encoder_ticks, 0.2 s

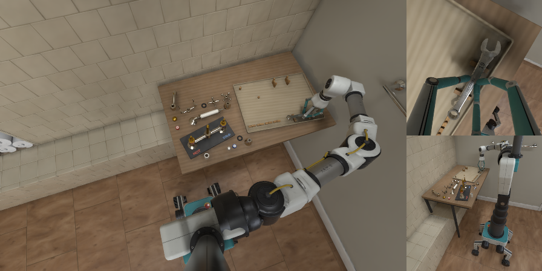R joints 74 86 -88 52 -80 75 -29, 399 -761 798, 0 0 -100, -99 11 0, 11, tips 0 -17 199, 5 9 196, -4 9 196. Torso joints 314. Base. Camera 84 -31 1814, 34 -10 -93, -30 -95 -1
2890,3023,1042,2638,1134,2898,1722,11,0,-17,199,5,9,196,-4,9,196,314,0,0,2048

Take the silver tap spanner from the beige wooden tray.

2894,3031,1045,2655,1133,2906,1712,20,0,11,188,-16,-10,184,16,-9,184,315,0,0,2048
